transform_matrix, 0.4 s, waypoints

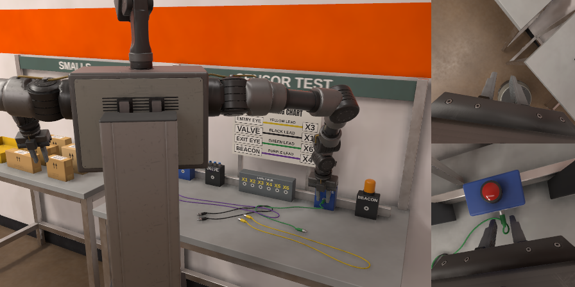R 376 -703 63, 29 -20 -94, -57 -82 0, 28. L 427 418 261, 34 -6 -94, -1 -100 6, 28. Base. Camera -1068 -71 760, 95 -12 -29, -12 -99 1
right matrix: 0.769 -0.571 0.289 0.376 -0.536 -0.821 -0.197 -0.703 0.350 -0.003 -0.937 0.063; gripper: 0.028
left matrix: 0.942 -0.010 0.337 0.427 0.011 -0.998 -0.061 0.418 0.337 0.061 -0.940 0.261; gripper: 0.028
base: 0.000 0.000 0.000

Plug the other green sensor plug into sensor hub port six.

right matrix: 0.912 -0.313 0.266 0.338 -0.258 -0.940 -0.221 -0.671 0.319 0.133 -0.938 0.110; gripper: 0.027
left matrix: 0.941 -0.010 0.338 0.426 0.011 -0.998 -0.061 0.419 0.338 0.061 -0.939 0.262
